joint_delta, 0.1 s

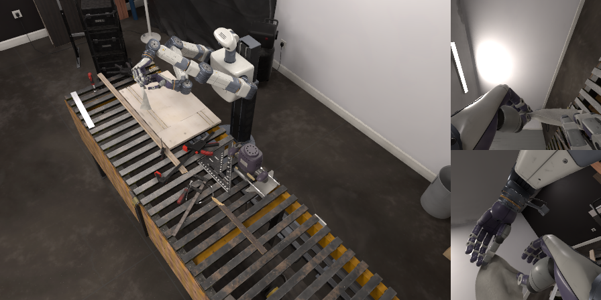R joints 126 -1 -112 86 -150 110 -9, 649 10 1224, 100 1 -4, 3 -90 43, 28, tips 15 25 124, 21 68 126, 4 68 125, -13 69 122, -28 71 109. L joints 122 -17 -75 19 33 -90 8, 701 54 1282, 23 70 -68, -96 7 -26, 0, tips 13 -46 123, 22 -50 125, 3 -50 127, -12 -47 122, -27 -48 110. Torso joints 559. Base. Camera 1240 1449 2492, -40 -49 -77, -80 60 4

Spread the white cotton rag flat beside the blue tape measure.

R505498474481514472516494t500504500i500494500m500495500r500495500l500495500 L500499500498500501499500t509462476i495526486m502515491r500500500l500500500 B500500500
